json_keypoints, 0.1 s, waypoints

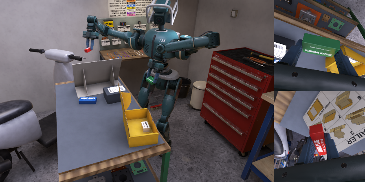R 410 -409 1162, 36 10 -93, -27 96 0, 23. L 400 135 1040, 28 -13 -95, 42 91 0, 67. Base. Camera 1422 689 1596, -73 -48 -49, -55 83 1
{"right": {"points": [366.6, -421.4, 1273.6, 415.6, -429.8, 1162.3, 403.8, -388.3, 1162.3]}, "left": {"points": [366.3, 150.8, 1154.1, 418.7, 174.6, 1040.1, 381.8, 95.5, 1040.1]}, "base": [0.0, 0.0, 0.000]}

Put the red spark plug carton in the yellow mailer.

{"right": {"points": [366.6, -421.6, 1273.8, 415.0, -427.7, 1162.5, 404.6, -390.9, 1162.5]}, "left": {"points": [365.3, 151.5, 1154.1, 417.0, 172.4, 1040.1, 381.7, 97.8, 1040.3]}, "base": [1.1, 3.2, -0.004]}
